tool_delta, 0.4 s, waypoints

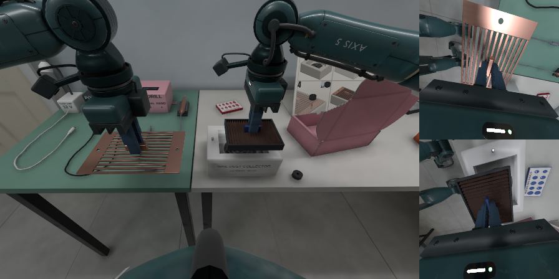R 104 249 324, 0 100 0, -1 0 100, 5. L -149 237 247, 0 100 0, -1 0 100, 11. Base. Head 0 42. Camera 398, 0 67 74, 100 0 0

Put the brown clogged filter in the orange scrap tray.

R460439493501500500495 L500500499500500500489 B500500500 E500500
